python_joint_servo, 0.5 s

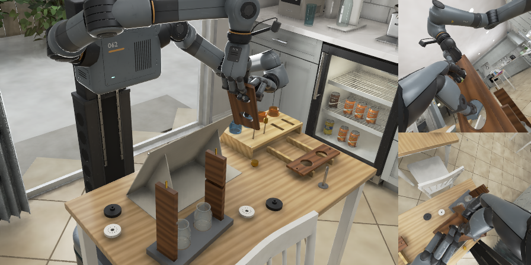R joints 116 30 -84 74 115 -96 136, 570 89 478, -19 48 -86, 31 -80 -51, 4, tips 17 35 123, 24 56 124, 6 55 125, -13 54 120. L joints 13 50 0 112 130 -52 -58, 544 139 396, 26 -80 -55, -19 51 -84, 71, tips 17 -3 124, 27 -90 125, 6 -90 125, -13 -40 67. Torso joints 684. Base. Camera 1259 -703 937, -64 58 -51, 66 75 3
right.servo_j([2.032, 0.516, -1.470, 1.288, 2.009, -1.673, 2.372])
right.gripper.move(0.004)
right.move_thumb(0.017, 0.035, 0.123)
right.move_index(0.024, 0.056, 0.124)
right.move_middle(0.006, 0.055, 0.125)
right.move_ring(-0.013, 0.054, 0.120)
left.servo_j([0.231, 0.869, 0.007, 1.946, 2.266, -0.909, -1.020])
left.gripper.move(0.071)
left.move_thumb(0.017, -0.003, 0.124)
left.move_index(0.027, -0.090, 0.125)
left.move_middle(0.006, -0.090, 0.125)
left.move_ring(-0.013, -0.040, 0.067)
torso.move(0.684)
base.move(0.000, 0.000, 0.000)

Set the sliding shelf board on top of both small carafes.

right.servo_j([2.032, 0.517, -1.470, 1.289, 2.010, -1.673, 2.372])
right.gripper.move(0.000)
right.move_thumb(0.020, 0.063, 0.111)
right.move_index(0.023, 0.038, 0.116)
right.move_middle(0.006, 0.045, 0.120)
right.move_ring(-0.013, 0.050, 0.119)
left.servo_j([0.232, 0.868, 0.005, 1.948, 2.264, -0.907, -1.020])
left.gripper.move(0.063)
left.move_thumb(0.017, -0.007, 0.124)
left.move_index(0.027, -0.087, 0.125)
left.move_middle(0.006, -0.085, 0.125)
